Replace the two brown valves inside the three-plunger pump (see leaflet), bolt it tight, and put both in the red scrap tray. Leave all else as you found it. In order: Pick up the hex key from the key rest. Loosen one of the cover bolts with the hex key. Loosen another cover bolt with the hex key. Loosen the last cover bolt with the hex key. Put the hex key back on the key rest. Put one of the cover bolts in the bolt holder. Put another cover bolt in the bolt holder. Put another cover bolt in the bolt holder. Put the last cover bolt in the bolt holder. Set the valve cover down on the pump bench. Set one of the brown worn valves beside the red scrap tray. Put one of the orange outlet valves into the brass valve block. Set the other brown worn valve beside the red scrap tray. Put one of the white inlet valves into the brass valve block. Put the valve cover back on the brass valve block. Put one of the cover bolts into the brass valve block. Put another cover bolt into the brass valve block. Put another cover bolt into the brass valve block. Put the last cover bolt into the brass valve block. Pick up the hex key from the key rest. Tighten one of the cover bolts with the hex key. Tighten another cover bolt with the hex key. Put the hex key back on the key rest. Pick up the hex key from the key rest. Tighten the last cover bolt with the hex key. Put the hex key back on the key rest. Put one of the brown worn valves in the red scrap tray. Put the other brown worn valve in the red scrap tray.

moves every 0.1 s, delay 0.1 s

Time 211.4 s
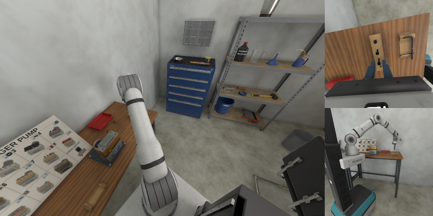C541 R430654429498600499592502460020e464559351 E449540

hold
hold
hold
R501495500
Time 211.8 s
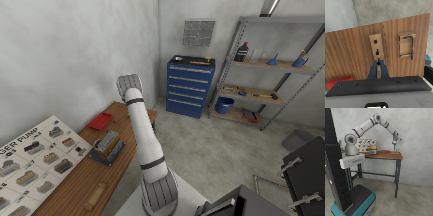C541 R430654429498600499592501460009e464559351 E449540

R501486501
R501478501
R499475501
R498474499
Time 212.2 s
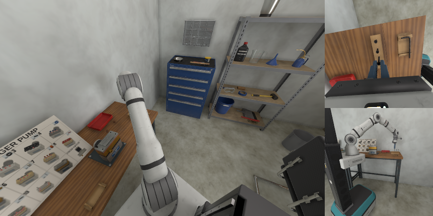C541 R430646429498600499592502460009e465557349 E449540

R498472494
R499469483500497500500
R499464469500494500500
R498462457500491500500
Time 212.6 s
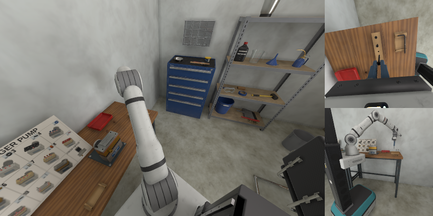C541 R429635423498600499593502464009e467549342 E449540

R498463449499490500500
R498468445499489499500
R497472442499489499500
R496475441499489500500
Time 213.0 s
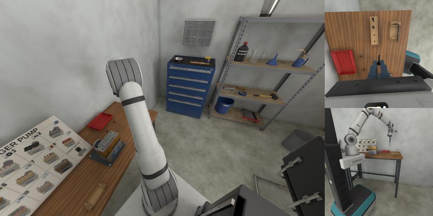C541 R428622402499600499597501478009e471535324 E449540

R497477441499488500500
R497479441499488500500
R496480440499488500500
R497483440499488500500
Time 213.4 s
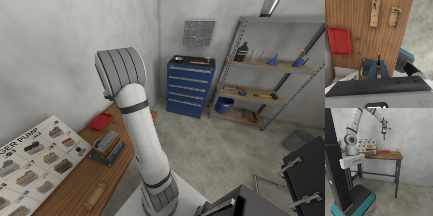C541 R427613378498600499600501494009e477525305 E449540

R499486440499487500500
R500493442499488500500
R498503447500490500500
R497511461500493500500
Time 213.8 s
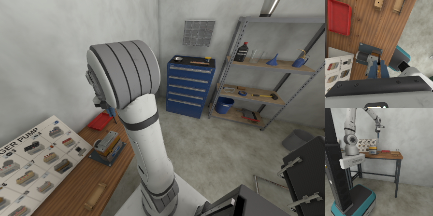C541 R426610355499600499599501510009e485521290 E449540

R497515480499496500500
R499512495
R500507500
hold
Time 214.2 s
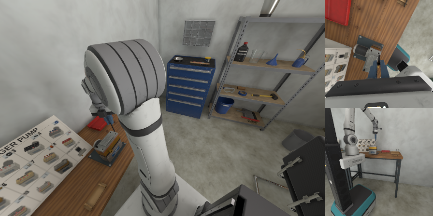C541 R426615350499600498599501514009e485520288 E449540

hold
hold
R500504500500500501500
R500508500500500502500
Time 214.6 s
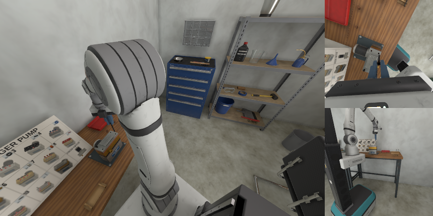C541 R425616350498600498599502514009e485520288 E449540

R500510500
R500509499
R499507499
R499505499
